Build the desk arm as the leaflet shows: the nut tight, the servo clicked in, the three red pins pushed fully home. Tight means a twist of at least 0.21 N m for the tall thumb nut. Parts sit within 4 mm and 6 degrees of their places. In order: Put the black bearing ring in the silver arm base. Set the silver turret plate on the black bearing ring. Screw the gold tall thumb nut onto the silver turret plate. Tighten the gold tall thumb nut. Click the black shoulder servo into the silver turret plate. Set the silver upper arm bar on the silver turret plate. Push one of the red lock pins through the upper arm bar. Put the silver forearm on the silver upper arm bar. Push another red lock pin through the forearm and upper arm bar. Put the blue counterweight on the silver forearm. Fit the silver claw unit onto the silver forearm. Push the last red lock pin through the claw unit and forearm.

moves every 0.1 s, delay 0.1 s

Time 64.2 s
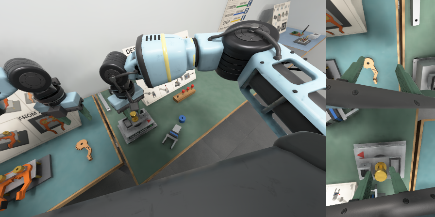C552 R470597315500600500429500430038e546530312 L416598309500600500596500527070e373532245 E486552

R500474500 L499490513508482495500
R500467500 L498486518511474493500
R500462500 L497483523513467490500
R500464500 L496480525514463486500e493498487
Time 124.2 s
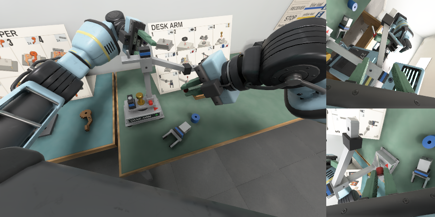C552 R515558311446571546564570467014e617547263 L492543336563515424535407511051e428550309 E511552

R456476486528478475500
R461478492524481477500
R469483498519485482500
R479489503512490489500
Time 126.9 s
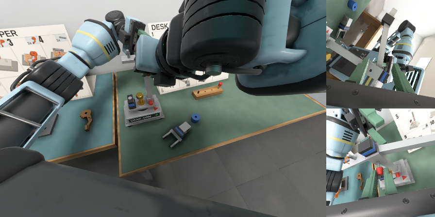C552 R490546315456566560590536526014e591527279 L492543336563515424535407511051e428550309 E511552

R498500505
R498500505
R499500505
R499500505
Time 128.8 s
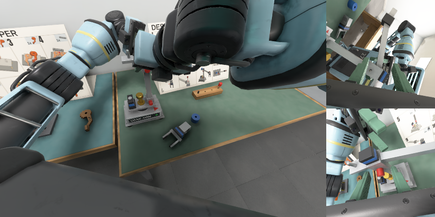C552 R489546319456566560590536526045e589528279 L492543336563515424535407511051e428550309 E511552

R505493494 L506485499504498501500
R511487489499499501500 L511472497507496502500
R519483485497498503500 L516460496511494502500
R531480484494497506500 L520453496514492503500
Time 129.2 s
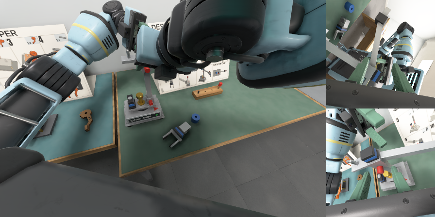C552 R491543316455566560589537526045e592526278 L495536336566520427536407507051e427546309 E511552

R541479484490496508500 L522449495517491504500e500458499
R549478483487495510500 L522450493520490505500
R553476482485493511500 L520455492524489506500
R554475482485493510500 L519466490526488507500
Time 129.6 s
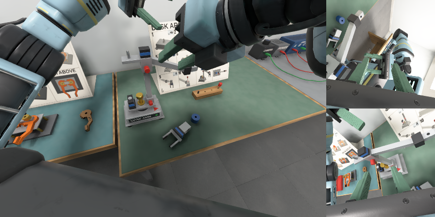C552 R508534309444568548583551525045e609529269 L504515334572541444542410488051e427530308 E511552

R552475482485494509500 L517480488528488508500
R544479484487494508500 L513499486528489510500
R533484489490495506500 L511517484528489511500
R521491494493497504500 L511533483526490511500e479493493
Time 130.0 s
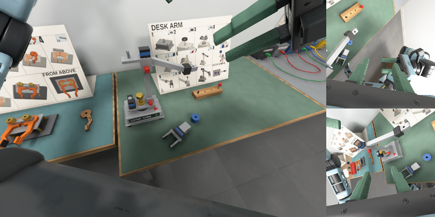C552 R530523302430566528572567520045e623534257 L511506328571567480558427462051e423517305 E511552

R509496498 L510545482524492511500e483495494
L510552481521493511500e490499497
L510556481518494510500e499501500
L510558482515495509500e506502502
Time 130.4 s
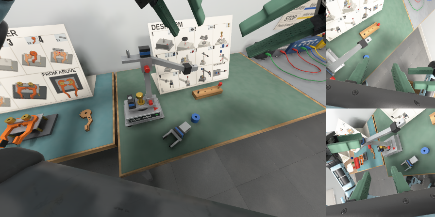C552 R536520300427565522569571518045e625535255 L516521322561578513572452450051e416514302 E511552

L511558482513496509500e512505505
L511557483512496508500e520505506
L512557483511496508500e527505507
L512557483510496507500
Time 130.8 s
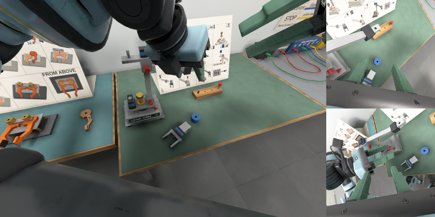C552 R536520300427565522569571518045e625535255 L521549313546580537582477448051e421516304 E511552

L513557484509497507500
L513554486508497506500
L513549489507497505500e539517504
L510540493506498504500e533514501
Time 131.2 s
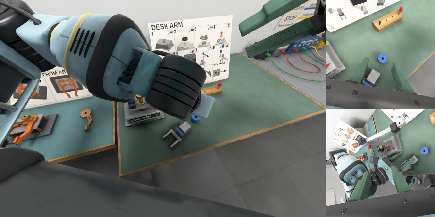C552 R536520300427565522569570518045e625535255 L527574306536578551586493450051e437523308 E511552

L508528498504499503500e521511501
L505517501
L502507501
L500502500500500500500
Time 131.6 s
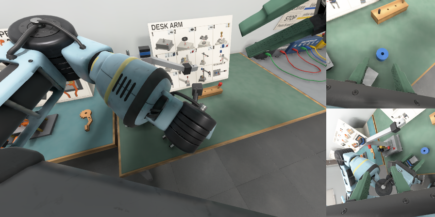C552 R536520300427565522569571518045e625535255 L531587304531577556588500452051e447528308 E511552

hold
hold
L503505504
L507511509
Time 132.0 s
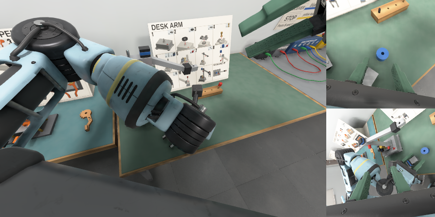C552 R536520300427565522569571518045e625535255 L531588304531577556588500452051e447528308 E511552

L510517514
L510520516
L507517513
L505511508
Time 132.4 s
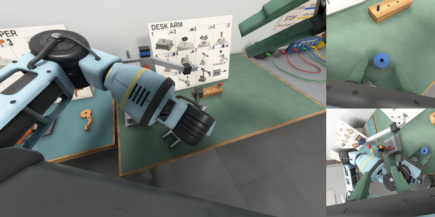C552 R536520300427565522569571517045e625535255 L535596311531577556588500452051e449533308 E511552

L502505504
L501501501
hold
hold
L500500500500500500460
